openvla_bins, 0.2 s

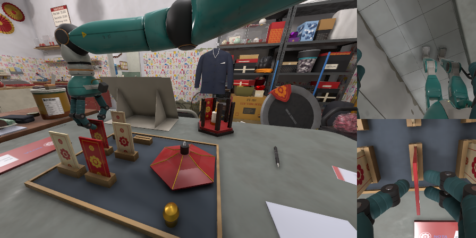R -277 13 395, 0 94 34, -29 33 -90, 17, tips 0 -17 145, 12 17 146, -12 17 146. L -396 -46 -56, 0 94 34, 70 -25 67, 126, tips 0 75 145, 12 -74 147, -12 -74 147. Base. Head -46 20. Camera 270, 0 -94 -34

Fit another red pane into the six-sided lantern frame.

128 128 128 128 128 128 42 128 128 128 128 128 128 128 128 128 128 128 128 128 128 128 255 128 128 128 128 128 128 128 128 128 128 128 128 128 128
